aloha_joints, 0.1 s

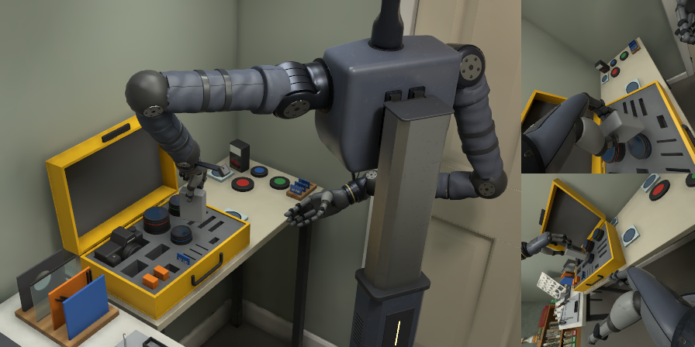R joints -18 20 -44 105 72 -38 27, 174 112 161, -51 86 -9, 78 42 -46, 96, tips 15 -12 123, 21 106 124, 4 106 125, -13 107 122, -28 104 102. L joints 28 104 -85 129 -21 -13 73, 297 392 215, 13 16 -98, -79 61 -1, 26, tips 16 -26 124, 24 -67 125, 7 -67 125, -10 -42 56, -22 -42 51. Torso joints 879. Base. Camera -1264 837 1290, 79 -32 -53, -36 -93 3
[0.487, 1.813, -1.486, 2.256, -0.361, -0.218, 1.278, 0.27, 0.016, -0.026, 0.124, 0.024, -0.067, 0.125, 0.007, -0.067, 0.125, -0.010, -0.042, 0.056, -0.022, -0.042, 0.051, -0.322, 0.347, -0.775, 1.834, 1.262, -0.658, 0.469, 1.00, 0.015, -0.012, 0.123, 0.021, 0.106, 0.124, 0.004, 0.106, 0.125, -0.013, 0.107, 0.122, -0.028, 0.104, 0.102, 0.879, 0.000, 0.000, 0.000]

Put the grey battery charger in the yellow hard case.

[0.533, 1.820, -1.551, 2.277, -0.350, -0.335, 1.367, 0.12, 0.018, -0.055, 0.113, 0.022, -0.053, 0.121, 0.005, -0.053, 0.120, -0.010, -0.043, 0.056, -0.022, -0.042, 0.051, -0.322, 0.347, -0.775, 1.834, 1.263, -0.658, 0.469, 1.00, 0.015, -0.012, 0.123, 0.021, 0.106, 0.124, 0.004, 0.106, 0.125, -0.013, 0.107, 0.122, -0.028, 0.104, 0.102, 0.879, 0.000, 0.000, 0.000]
